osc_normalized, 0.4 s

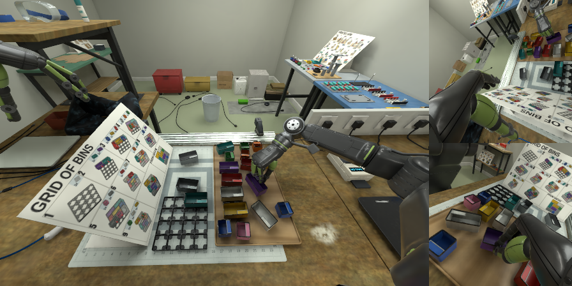R 392 -194 62, -31 4 -95, -22 97 11, 0, tips 15 38 125, 17 51 125, 6 44 73, -10 40 65, -21 39 59. L 397 336 387, 0 0 -100, -69 72 0, 96, tips 15 12 123, 21 -106 124, 4 -106 125, -13 -107 122, -28 -104 102. Base. Camera 106 -3 542, 72 -3 -69, -4 -100 0

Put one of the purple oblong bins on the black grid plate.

[-0.037, 0.202, 0.340, 0.007, -0.001, -0.289, 0.99, 0.000, 0.020, -0.005, 0.002, -0.007, -0.002, 0.000, 0.001, -0.014, 0.000, 0.000, -0.013, 0.006, 0.006, -0.017, 0.000, -0.002, 0.001, 0.000, 0.000, 0.000, -1.00, 0.000, 0.000, 0.000, 0.000, 0.000, 0.000, 0.000, 0.000, 0.000, 0.000, 0.000, 0.000, 0.000, 0.000, 0.000, 0.000, 0.000, 0.000]
